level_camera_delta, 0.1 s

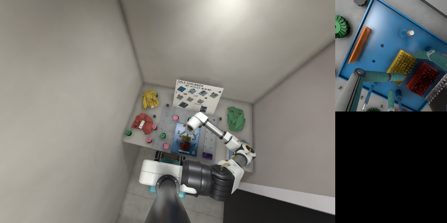R 171 1169 291, 0 100 0, -23 0 -97, 84, tips 0 23 183, 53 30 199, -53 31 200. Base. Camera 2033, 0 92 40, 100 0 0

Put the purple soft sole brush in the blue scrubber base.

R504444499500500500507t500511492i501500500m500500500 B500500500
